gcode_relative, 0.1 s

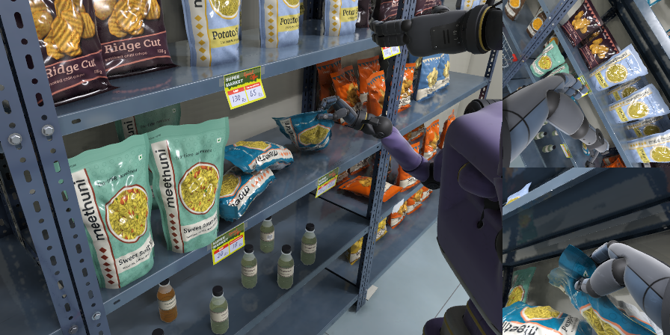R 520 -391 1119, 95 24 -19, 30 -61 74, 0, tips 18 28 107, 26 40 104, 7 40 104. L 472 92 1452, 4 -100 -2, -95 -5 31, 83, tips 17 11 104, 26 -92 107, 7 -92 107. Camera 732 795 1547, 0 -89 -46, -100 0 -1

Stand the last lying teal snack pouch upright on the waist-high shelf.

T1 G91 G1 X0.2 Y-12.7 Z10.7 A3.7 B-0.7 C-0.4 S0.0
